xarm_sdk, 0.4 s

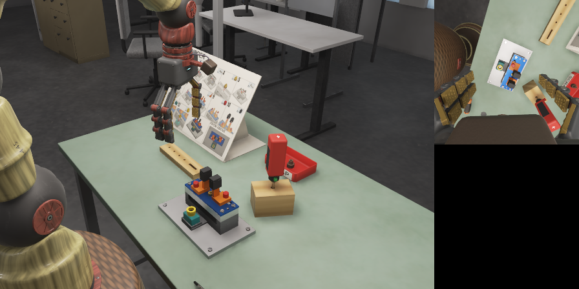R 444 114 272, 0 0 -100, 95 30 0, 126. Camera -100 -562 735, 60 61 -51, 71 -70 0
arm.set_servo_cartesian([443.9, 114.3, 272.0, -179.7, 0.0, 107.3])
arm.set_gripper_position(809)

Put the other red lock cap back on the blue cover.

finish()
